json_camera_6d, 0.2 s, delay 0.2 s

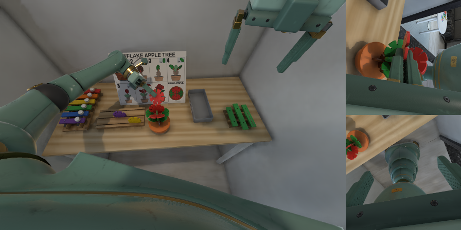R 181 -120 272, 0 54 84, 97 21 -13, 110. L -89 -98 579, 73 66 17, 4 21 -98, 4. Base. Camera 636, 0 -54 -84
{"right": {"position": [0.181, -0.120, 0.272], "rotation": [0.250, -0.817, 0.520, 0.968, 0.211, -0.134], "gripper": 0.110}, "left": {"position": [-0.089, -0.098, 0.579], "rotation": [0.682, -0.719, -0.131, 0.039, 0.215, -0.976], "gripper": 0.004}, "base": [0.000, 0.000, 0.000]}

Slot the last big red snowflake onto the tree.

{"right": {"position": [0.181, -0.120, 0.273], "rotation": [0.250, -0.817, 0.519, 0.968, 0.211, -0.135], "gripper": 0.110}, "left": {"position": [-0.090, -0.087, 0.581], "rotation": [0.682, -0.720, -0.132, 0.038, 0.215, -0.976], "gripper": 0.000}, "base": [0.000, 0.000, 0.000]}
